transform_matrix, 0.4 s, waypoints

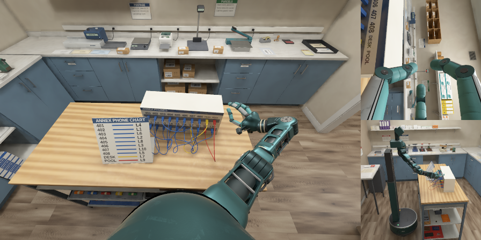R 611 -258 323, 82 58 0, 32 -45 84, 39, tips 0 -16 152, 24 14 153, -35 20 152. Base. Head 0 50. Camera 107 0 825, 64 0 -77, 0 -100 0
matrix: -0.482 0.321 0.815 0.611 0.683 -0.445 0.579 -0.258 0.549 0.836 -0.004 0.323; gripper: 0.039; thumb: 0.000 -0.016 0.152; index: 0.024 0.014 0.153; middle: -0.035 0.020 0.152
base: 0.000 0.000 0.000
head: -0.001 0.872

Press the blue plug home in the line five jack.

matrix: -0.380 0.474 0.795 0.601 0.872 -0.103 0.478 -0.125 0.308 0.875 -0.374 0.227; thumb: 0.000 -0.016 0.153; index: 0.024 0.014 0.152
